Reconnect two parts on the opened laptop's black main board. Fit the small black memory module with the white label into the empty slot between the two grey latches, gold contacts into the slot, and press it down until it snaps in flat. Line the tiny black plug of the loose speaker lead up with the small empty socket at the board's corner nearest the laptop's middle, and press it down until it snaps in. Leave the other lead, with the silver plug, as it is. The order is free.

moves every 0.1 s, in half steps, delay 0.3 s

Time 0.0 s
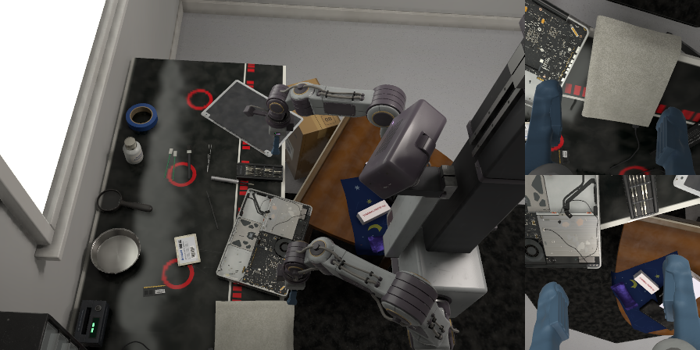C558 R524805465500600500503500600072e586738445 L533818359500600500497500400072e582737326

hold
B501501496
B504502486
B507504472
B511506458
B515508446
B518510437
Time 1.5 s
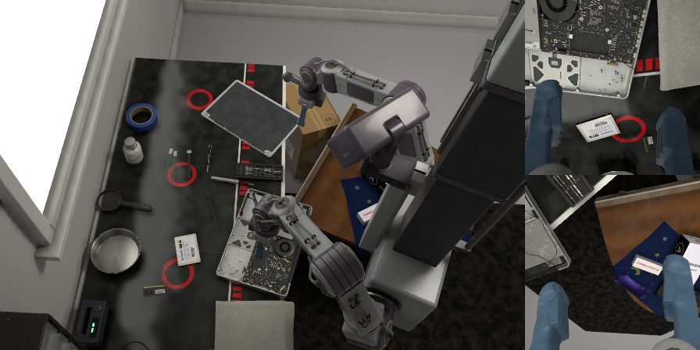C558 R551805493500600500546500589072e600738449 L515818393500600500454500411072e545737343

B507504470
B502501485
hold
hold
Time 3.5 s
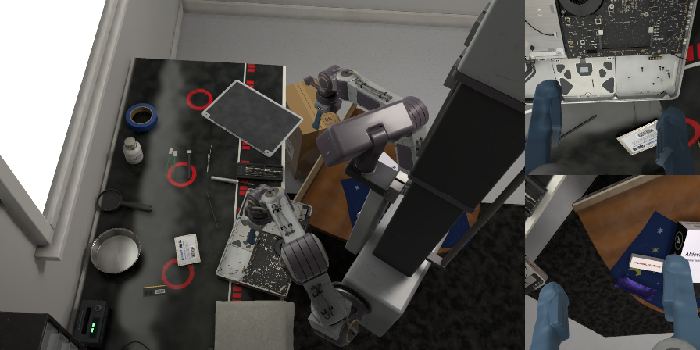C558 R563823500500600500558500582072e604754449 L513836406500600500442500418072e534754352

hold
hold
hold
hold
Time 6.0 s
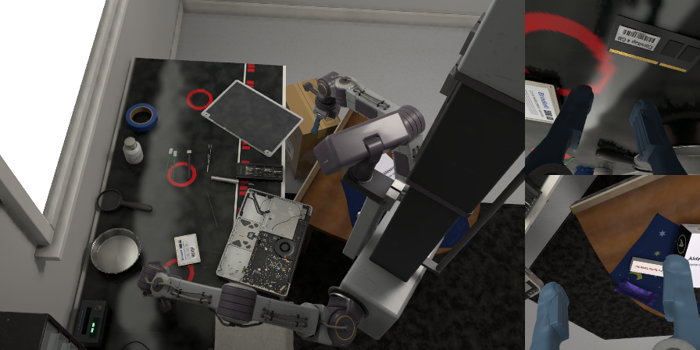C558 R563827500500600500558500582072e604760449 L437868383496592540401501488029e497797340

hold
hold
L500500500
hold
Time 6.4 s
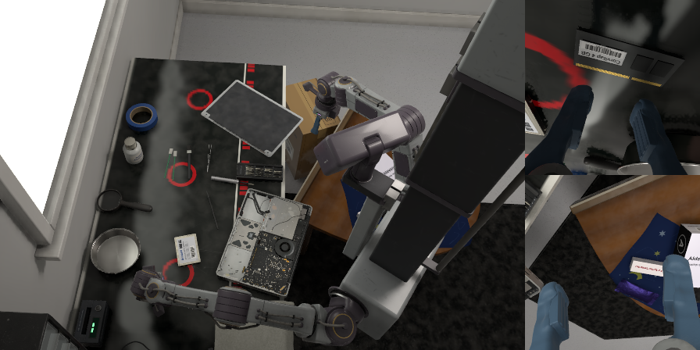C558 R563827500500600500558500582072e604760449 L434871382495591540401500488029e496801340

L501504502
L502510504
L502516504502502499500
L502516504
L501514502
L501510502
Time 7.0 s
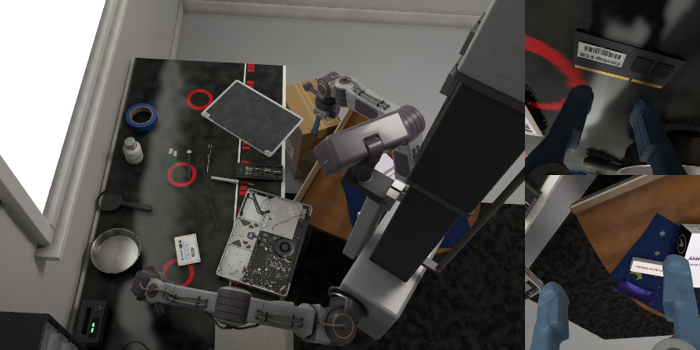C558 R563827500500600500558500582072e604760449 L434872382495591540401500488029e496802340

L500510500
L500510500
hold
hold
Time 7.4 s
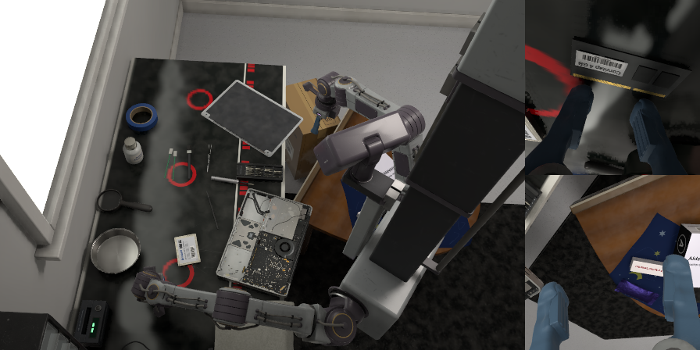C558 R563827500500600500558500582072e604760449 L435874382495591541401500488029e496803341

hold
L500504496
L500502491498496501500
L499502487498486501500
L496502482500474500500
L495502480499462498500
L494502478499454498500
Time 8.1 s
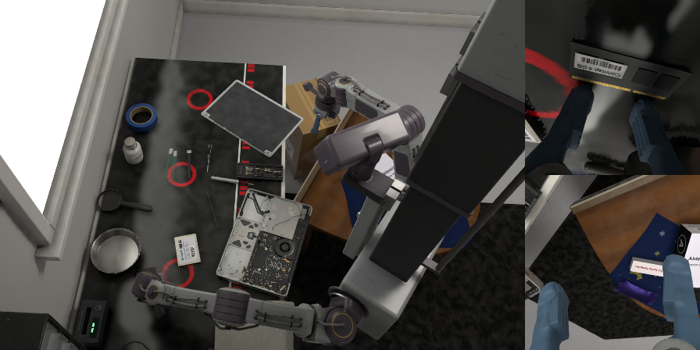C558 R563827500500600500558500582072e604760449 L435874382495591541401500488029e496803340

L494502478499448498500
L496502477500446500500
L498502477500446500500
L500502476497446499500
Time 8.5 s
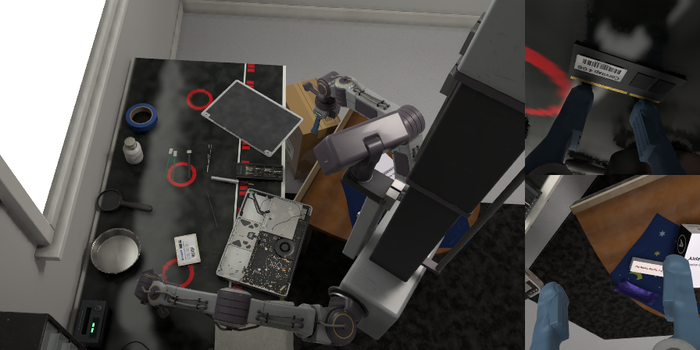C558 R563827500500600500558500582072e604760449 L434874380487591539405500469029e497798339

L501504478499446498500
L502504479499448498500
L503504479499448498500
L505504478499446498500
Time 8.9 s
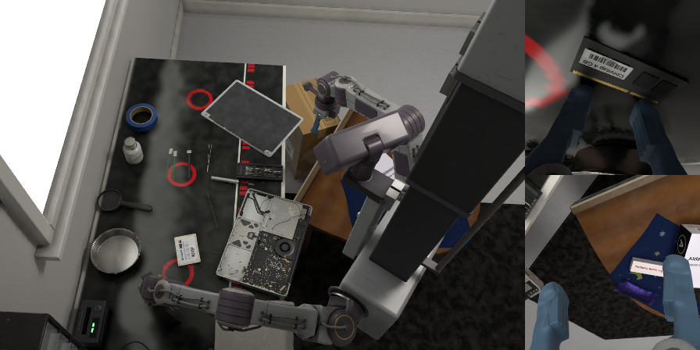C558 R563827500500600500558500582072e604760449 L433874377476591534418500443029e498794337

L507504477499446498500
L510504478499446498500
L512506479499446498500
L512506479499446498500e503494501
